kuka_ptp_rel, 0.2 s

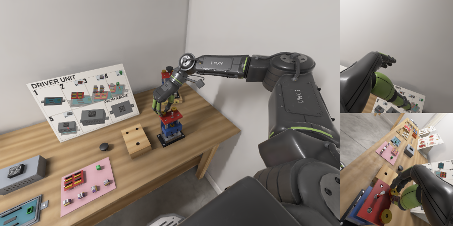R joints 103 56 -110 90 -40 62 106, 467 -210 177, 0 12 -99, -3 99 12, 10, tips 12 34 124, 24 59 125, 6 58 125, -10 43 56, -22 42 51. L joints 104 56 -33 126 66 -94 106, 399 192 608, 65 -64 -41, -76 -54 -37, 96, tips 15 12 123, 21 -106 124, 4 -106 125, -13 -107 122, -28 -104 102. Torso joints 471. Base. Head -29 45. Camera 95 -40 582, 62 -34 -71, -48 -88 0

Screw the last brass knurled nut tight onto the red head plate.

R: PTP_REL {A1 1.04, A2 1.80, A3 -1.08, A4 3.07, A5 -1.89, A6 -4.54, A7 5.25}
R: GRIP(0.0)
R: SET_thumb({thumb_x 0.0, thumb_y -4.3, thumb_z 1.1})
R: SET_index({index_x 0.2, index_y 1.9, index_z 0.1})
R: SET_middle({middle_x 0.0, middle_y 1.1, middle_z 1.0})
R: SET_ring({ring_x -0.9, ring_y -0.1, ring_z 1.1})
